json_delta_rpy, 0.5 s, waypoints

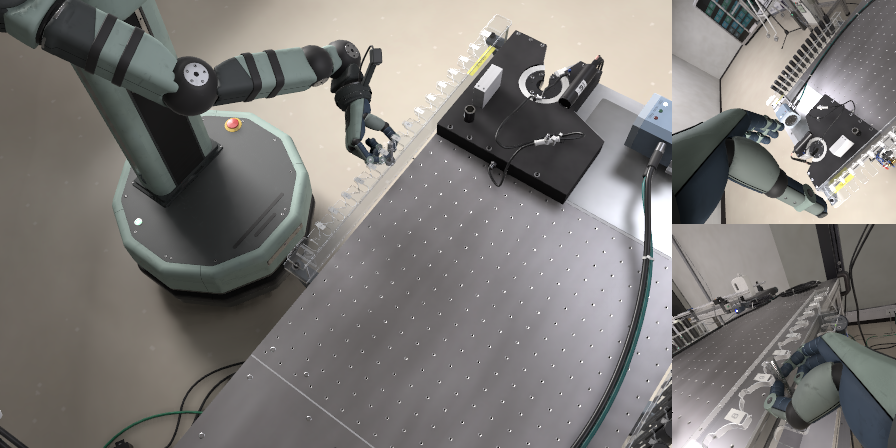R 579 44 31, 94 6 -35, 6 -100 -1, 1, tips 14 28 90, 16 46 91, 5 37 56, -8 35 50. L 530 246 349, 0 0 -100, -100 0 0, 81, tips 13 10 103, 18 -89 104, 3 -89 105, -11 -90 102. Camera 1012 -523 1110, -35 33 -88, 79 61 -8

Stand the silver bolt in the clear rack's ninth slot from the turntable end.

{"right": {"position": {"x": 0.1, "y": -0.2, "z": -4.0}, "rotation": {"roll": -0.1, "pitch": -0.2, "yaw": -0.1}, "grip": 0.00, "thumb": {"thumb_x": 0.6, "thumb_y": 3.1, "thumb_z": -1.1}, "index": {"index_x": 0.6, "index_y": -1.8, "index_z": -0.4}, "middle": {"middle_x": -0.1, "middle_y": -0.7, "middle_z": -0.5}, "ring": {"ring_x": 0.0, "ring_y": 0.0, "ring_z": 0.1}}, "left": {"position": {"x": -0.3, "y": -0.6, "z": -0.8}, "rotation": {"roll": 0.1, "pitch": -0.1, "yaw": 0.0}}}
